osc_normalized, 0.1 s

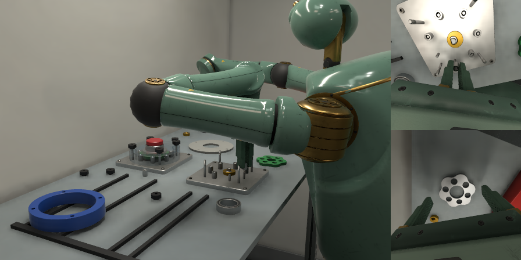R 675 -412 864, 0 0 -100, -87 -49 0, 104. L 346 59 873, 0 0 -100, -50 -87 0, 12. Base. Camera 5 981 1195, 45 -86 -24, -89 -46 0

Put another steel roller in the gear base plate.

[0.000, 0.000, 0.000, 0.000, 0.000, 0.000, -0.89, 0.000, 0.004, -0.006, 0.000, 0.000, 0.000, 1.00, 0.000, 0.000, 0.000]
